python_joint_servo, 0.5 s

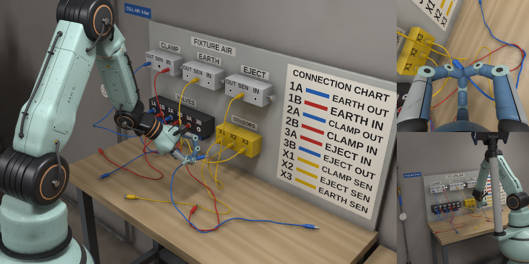R joints -17 23 130 76 -43 128, 481 -15 158, 58 -50 -65, -72 7 -69, 1, tips 0 -8 131, 10 4 133, -7 3 133. Torso joints 280. Base. Camera -397 -860 880, 64 61 -46, 69 -72 0
arm.servo_j([-0.297, 0.395, 2.260, 1.331, -0.758, 2.235])
arm.gripper.move(0.001)
arm.move_thumb(0.000, -0.008, 0.131)
arm.move_index(0.010, 0.004, 0.133)
arm.move_middle(-0.007, 0.003, 0.133)
torso.move(0.280)
base.move(0.000, 0.000, 0.000)

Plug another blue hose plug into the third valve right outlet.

arm.servo_j([-0.654, 0.490, 2.145, 1.520, -0.969, 1.916])
arm.gripper.move(0.000)
arm.move_thumb(0.000, -0.003, 0.128)
arm.move_index(0.001, 0.000, 0.126)
arm.move_middle(0.003, -0.002, 0.126)
